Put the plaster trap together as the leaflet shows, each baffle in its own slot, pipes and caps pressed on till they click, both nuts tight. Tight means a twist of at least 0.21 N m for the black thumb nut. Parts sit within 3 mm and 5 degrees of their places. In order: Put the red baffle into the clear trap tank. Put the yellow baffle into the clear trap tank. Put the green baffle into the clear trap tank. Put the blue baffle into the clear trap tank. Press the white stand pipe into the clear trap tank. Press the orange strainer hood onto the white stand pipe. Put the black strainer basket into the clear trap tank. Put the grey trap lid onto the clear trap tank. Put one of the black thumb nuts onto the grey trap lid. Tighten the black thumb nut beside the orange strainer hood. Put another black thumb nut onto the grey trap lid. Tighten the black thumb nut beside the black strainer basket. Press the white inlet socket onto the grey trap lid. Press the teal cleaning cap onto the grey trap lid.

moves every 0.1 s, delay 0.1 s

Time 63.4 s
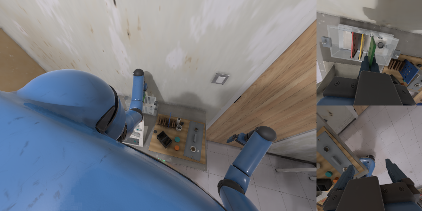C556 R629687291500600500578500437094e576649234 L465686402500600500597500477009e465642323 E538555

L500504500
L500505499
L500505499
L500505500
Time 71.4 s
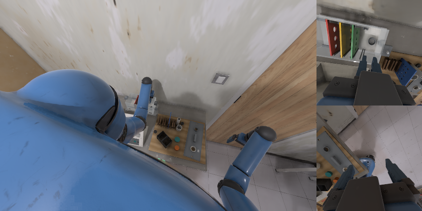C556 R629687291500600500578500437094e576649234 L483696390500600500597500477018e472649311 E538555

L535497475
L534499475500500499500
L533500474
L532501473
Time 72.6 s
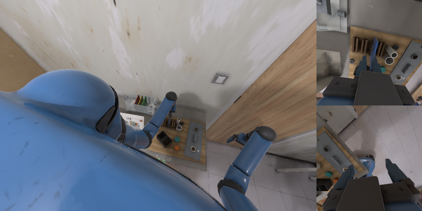C556 R629687291500600500578500437094e576649234 L522699358500600500597500477018e479654293 E538555

L505510496
L502506498
L501503499
hold
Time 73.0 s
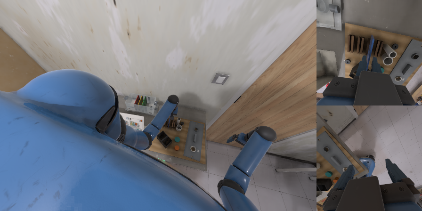C556 R629687291500600500578500437094e576649234 L525704356500600500597500477018e479655291 E538555

hold
hold
L500500500
L500501500
L500502500
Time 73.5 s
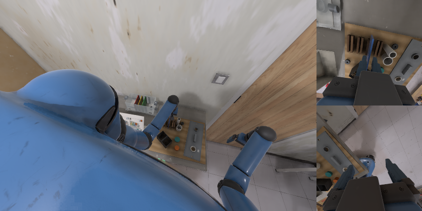C556 R629687291500600500578500437094e576649234 L525704356500600500597500477018e479655291 E538555

L500504500
L500505500
L500505500
L500505500
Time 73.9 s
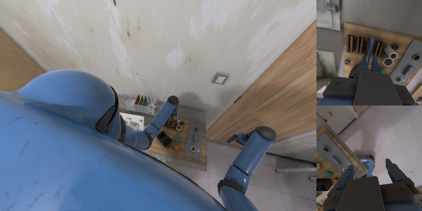C556 R629687291500600500578500437094e576649234 L525706356500600500597500477018e479655291 E538555

L499505499
L500505499
L500506500
L500505500
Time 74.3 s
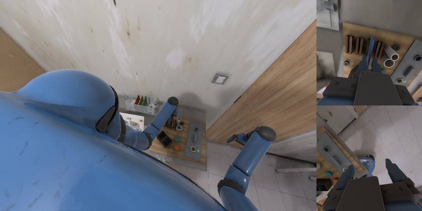C556 R629687291500600500578500437094e576649234 L525708356500600500597500477018e479655291 E538555

L500505500
L500505500
L500505500
L500506500
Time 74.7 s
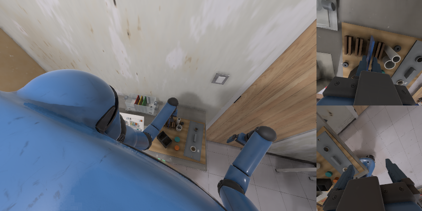C556 R629687291500600500578500437094e576649234 L525711356500600500597500477018e479655291 E538555

L500506500
L500505500
L500505500
L500505500
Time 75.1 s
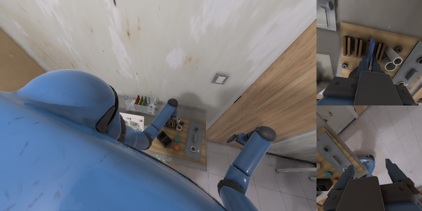C556 R629687291500600500578500437094e576649234 L526713356500600500597500477018e479655291 E538555

L500505500
L500505500
L500505500
L500505499
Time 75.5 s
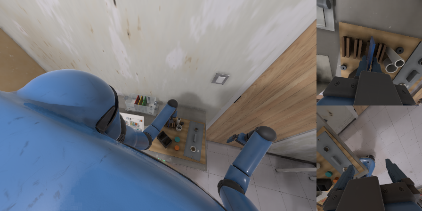C556 R629687291500600500578500437094e576649234 L526716356500600500597500477018e479655291 E538555

L500504499
L500503500
hold
L500500500
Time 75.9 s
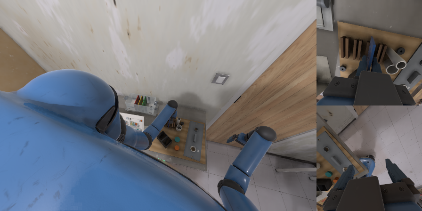C556 R629687291500600500578500437094e576649234 L526718356500600500597500477018e479655291 E538555

L500500500500500500482
hold
hold
hold
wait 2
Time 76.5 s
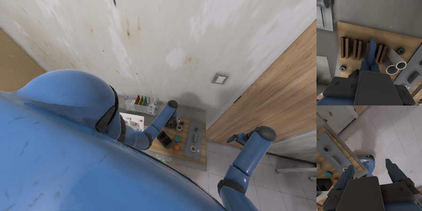C556 R629687291500600500578500437094e576649234 L526718356500600500597500477009e479655291 E538555

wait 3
L500498499
L500496499
L500493500
L500488500
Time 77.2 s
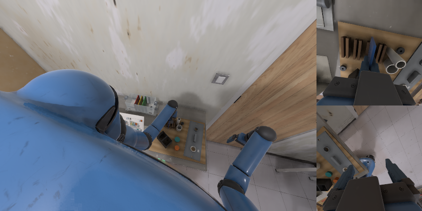C556 R629687291500600500578500437094e576649234 L526717356500600500597500477009e479655291 E538555

L499483500
L500480500
L500479501
L501478504
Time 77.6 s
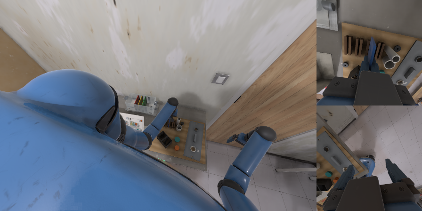C556 R629687291500600500578500437094e576649234 L526709356500600500597500477009e479655291 E538555

L501477508
L502475514501500500500
L503473519
L503473522501500500500
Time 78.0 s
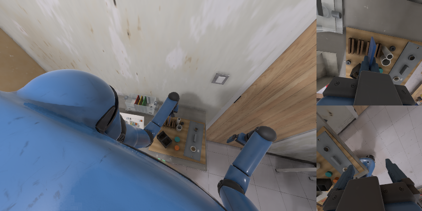C556 R629687291500600500578500437094e576649234 L527697362501600501597500477009e482653297 E538555

L503473524502500499500
L503473524502500499500
L501473524502500500500
L497477525
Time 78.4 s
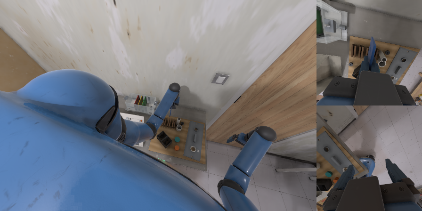C556 R629687291500600500578500437094e576649234 L528686371502600503597499477009e485650303 E538555

L491481524
L484487523
L478492522499500500500
L473495521
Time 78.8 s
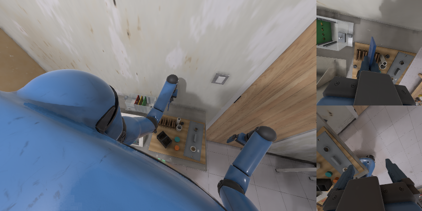C556 R629687291500600500578500437094e576649234 L521679383501600503597499477009e486645313 E538555

L470497520499500501500
L468499516499500501500
L466499514
L464499511499500500500
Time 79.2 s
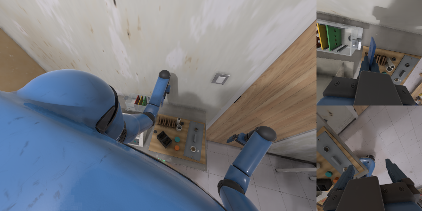C556 R629687291500600500578500437094e576649234 L509679390501600501597500477009e483644317 E538555

L464500510
L463500510
L463500509
L465500508
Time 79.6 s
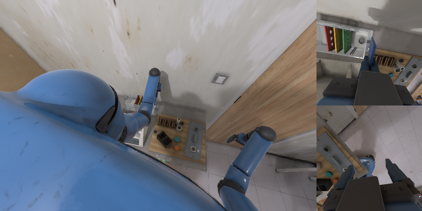C556 R629687291500600500578500437094e576649234 L493679395501600500597499477009e476643320 E538555

L468502508500500501500
L472504507
L478505505
L484506504500500500500
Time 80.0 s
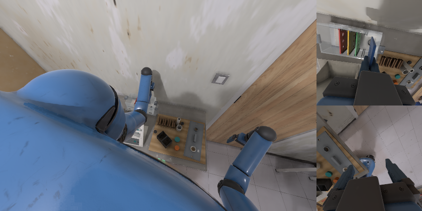C556 R629687291500600500578500437094e576649234 L479680399500600500597500477009e471643322 E538555

L488507503
L492505502
L495503501
L497501500
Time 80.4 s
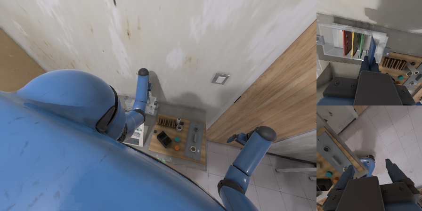C556 R629687291500600500578500437094e576649234 L474683400500600500597500476009e469643322 E538555

L499500500
hold
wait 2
L500500500
L500501500
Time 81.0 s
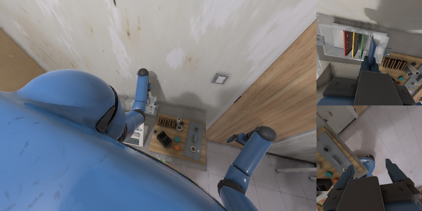C556 R629687291500600500578500437094e576649234 L474684400500600500597500477009e468643322 E538555

L500502500
L501504500
L501505499
L500505499
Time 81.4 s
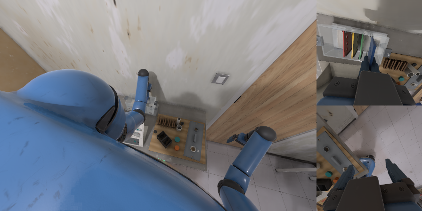C556 R629687291500600500578500437094e576649234 L474685400500600500597500477009e468643322 E538555

L500505500
L500505500
L500505499
L500505499
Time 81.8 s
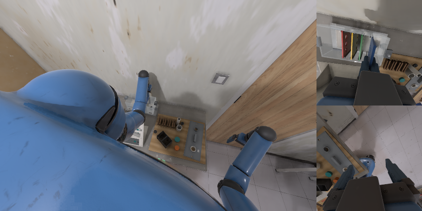C556 R629687291500600500578500437094e576649234 L474688400500600500597500477009e468643322 E538555

L500504500
L500504500
L500505500
L500505500
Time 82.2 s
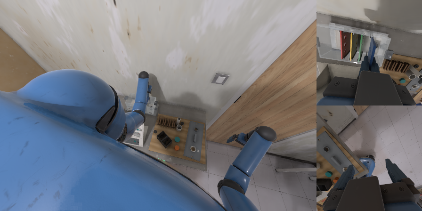C556 R629687291500600500578500437094e576649234 L474690400500600500597500477009e468643321 E538555

L500505500
L500505500
L500505500
L500504500
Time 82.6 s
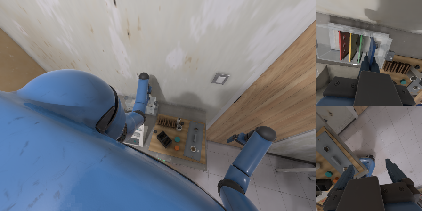C556 R629687291500600500578500437094e576649234 L474692400500600500597500477009e469644321 E538555

L500504499
L500505500
L500505500
L500504500
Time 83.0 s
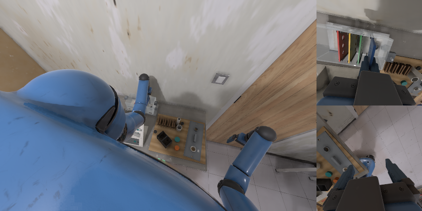C556 R629687291500600500578500437094e576649234 L474695400500600500597500477009e468644320 E538555

L500504500
L500505500
L500505500
L500505499
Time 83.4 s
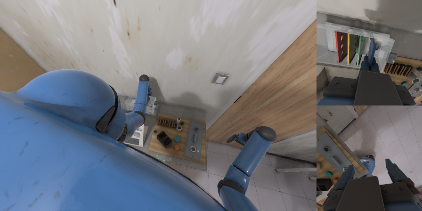C556 R629687291500600500578500437094e576649234 L474697400500600500597500477009e468644320 E538555

L500504499
L500504500
L500505500
L500505500
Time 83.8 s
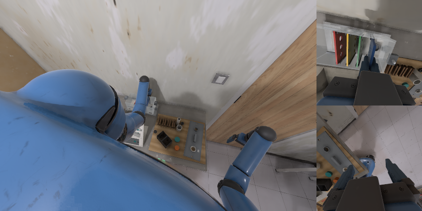C556 R629687291500600500578500437094e576649234 L474700400500600500597500477009e468644320 E538555

L500504500
L500504500
L500505500
L500505500
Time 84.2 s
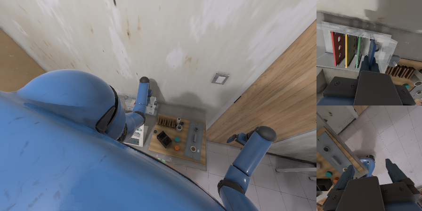C556 R629687291500600500578500437094e576649234 L474702400500600500597500477009e468644320 E538555

L500505500
L500505500
L500505500
L500504500
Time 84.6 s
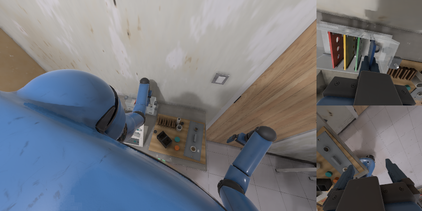C556 R629687291500600500578500437094e576649234 L474705400500600500597500477009e468644320 E538555

L500504500
L500505500
L500505500
L500504500
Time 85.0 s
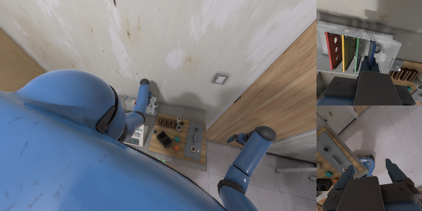C556 R629687291500600500578500437094e576649234 L474707400500600500597500477009e468644320 E538555

L500504500
L500505500
L500505500
L500505499
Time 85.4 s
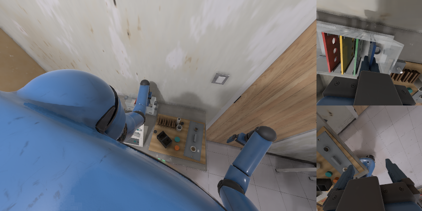C556 R629687291500600500578500437094e576649234 L474710400500600500597500477009e468644321 E538555

L500505499
L500505499
L500505500
L500505500
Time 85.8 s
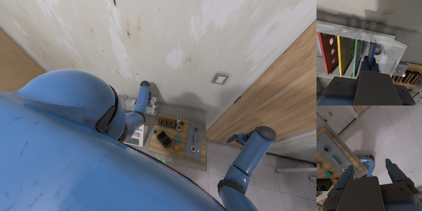C556 R629687291500600500578500437094e576649234 L474712400500600500597500477009e468644320 E538555

L500504499
L500505499
L500505500
L500504500
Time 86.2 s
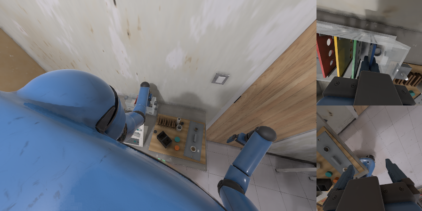C556 R629687291500600500578500437094e576649234 L474715400500600500597500477009e468643321 E538555

L500505500
L500505499
L500504500
L500505499
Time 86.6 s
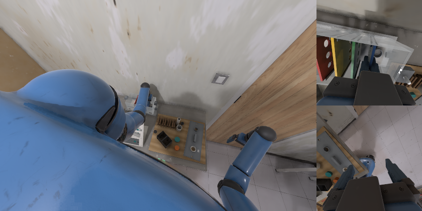C556 R629687291500600500578500437094e576649234 L474717400500600500597500477009e468643321 E538555

L500504499
L500500500
hold
L500500500
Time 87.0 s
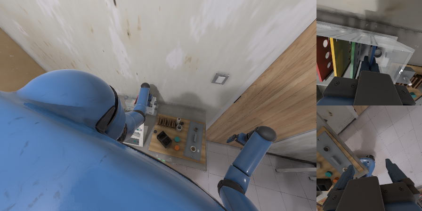C556 R629687291500600500578500437094e576649234 L474717401500600500597500477009e468643322 E538555

L500500500500500500500
hold
hold
L500500499500500500514
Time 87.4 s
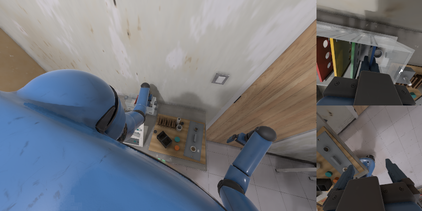C556 R629687291500600500578500437094e576649234 L474717400500600500597500477009e468643322 E538555

L500500499500500500509
hold
hold
hold
L500499500
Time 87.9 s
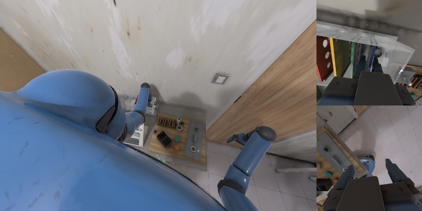C556 R629687291500600500578500437094e576649234 L474717400500600500597500477018e469643321 E538555

L500498500
L500495500
L500491500
L500485500
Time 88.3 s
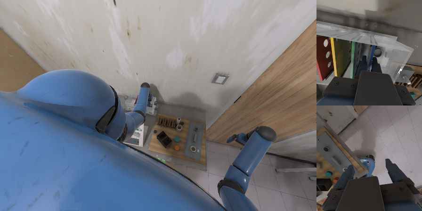C556 R629687291500600500578500437094e576649234 L474716400500600500597500477018e468643321 E538555

L499480500
L500477500
L501476500500499500504
L504477498499498500500
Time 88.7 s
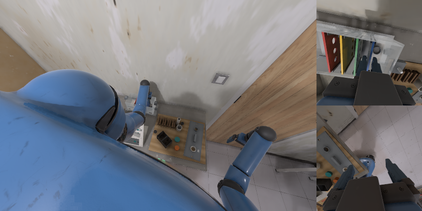C556 R629687291500600500578500437094e576649234 L474708400500600500597500477018e468644320 E538555

L507479495499496500503
L513484492500492500500
L520489489500488500500
L526494485500486500500
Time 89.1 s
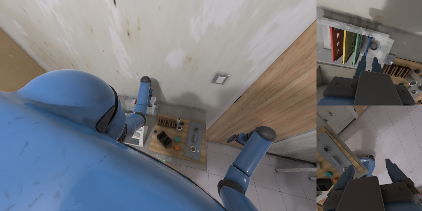C556 R629687291500600500578500437094e576649234 L478699398500600500599500484021e470645318 E538555

L529496484500484500505
L530497482499482500500
L530497482499482500507
L531498482500483500500
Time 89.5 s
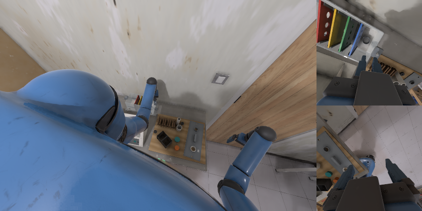C556 R629687291500600500578500437094e576649234 L490697391500600500600500509025e474647313 E538555

L531498482500483499503
L530497482500482499500
L530497481500482500500
L530499481500483500500
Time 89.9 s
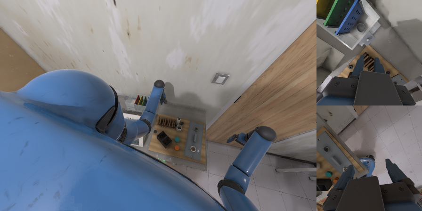C556 R629687291500600500578500437094e576649234 L505695382500600500592500539031e479650307 E538555

L529500483500483500504
L528502482499482500500
L528503482499482499500
L527504482500483499500
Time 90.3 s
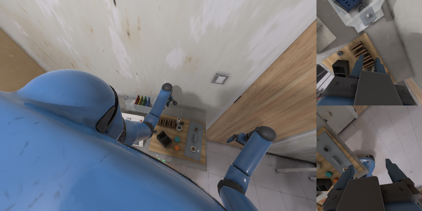C556 R629687291500600500578500437094e576649234 L517696375500600500581500559035e482650305 E538555

L526504482500483500504
L526504481500482500500
L527504481500482500500
L526505481500483499500
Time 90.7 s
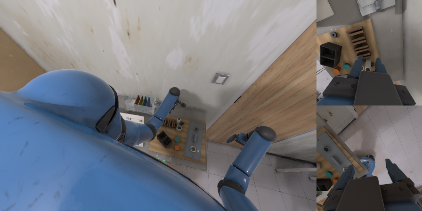C556 R629687291500600500578500437094e576649234 L529698366500600500562500579039e485651301 E538555

L526506482500483499503
L523508484500484500500
L520509487500486500500
L515511490500488500500
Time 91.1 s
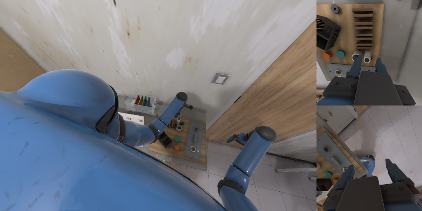C556 R629687291500600500578500437094e576649234 L540701358500600500539500592042e488651299 E538555

L510513494500491499500
L506512496500494499500
L503508498500496500500
L502504499500498500500
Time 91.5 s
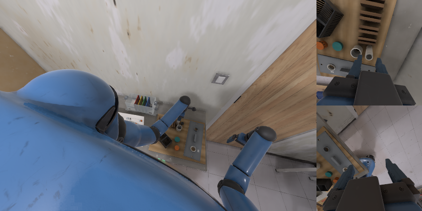C556 R629687291500600500578500437094e576649234 L546706355500600500524500597042e490650298 E538555

L501502500
hold
hold
hold
hold
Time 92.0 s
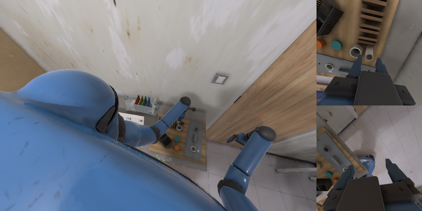C556 R629687291500600500578500437094e576649234 L546707355500600500523500597042e490650298 E538555

L499501500
L500503500
L500505500
L500505500
L500505500
